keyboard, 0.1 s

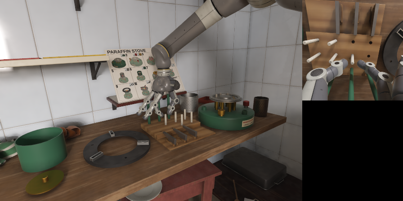R 52 261 765, 0 100 0, -88 0 -48, 24, tips 0 -25 176, 30 122 159, 0 22 178, -30 124 157. Base. Camera 355, -2 25 97, 100 6 0

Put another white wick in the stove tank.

> f3 w1
